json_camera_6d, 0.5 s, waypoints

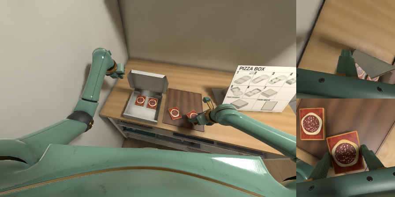R 291 117 611, -17 24 96, 89 -39 25, 68. L -175 -143 646, 15 18 97, 99 -5 -15, 0. Base. Camera 1512, 0 -55 -83
{"right": {"position": [0.291, 0.117, 0.611], "rotation": [-0.429, -0.892, 0.142, 0.887, -0.386, 0.254], "gripper": 0.068}, "left": {"position": [-0.175, -0.143, 0.646], "rotation": [-0.017, -0.982, 0.189, 0.988, -0.046, -0.148], "gripper": 0.000}, "base": [0.000, 0.000, 0.000]}

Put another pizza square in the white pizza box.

{"right": {"position": [0.099, 0.071, 0.597], "rotation": [0.039, -0.981, 0.192, 0.999, 0.035, -0.024], "gripper": 0.066}, "left": {"position": [-0.175, -0.143, 0.647], "rotation": [-0.017, -0.982, 0.189, 0.988, -0.046, -0.148], "gripper": 0.000}, "base": [0.000, 0.000, 0.000]}
